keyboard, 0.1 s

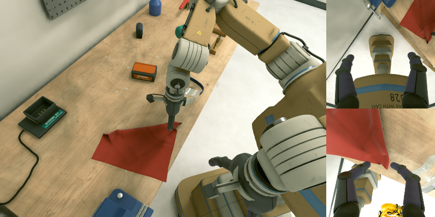R 79 630 383, 1 100 -1, 5 1 100, 48, tips 0 -33 146, 0 32 147. L 172 432 84, 0 100 0, -27 0 96, 126, tips 0 75 146, 0 -74 147. Camera 709, 7 82 56, 100 -9 0

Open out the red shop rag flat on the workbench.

R> a7 s3 e4
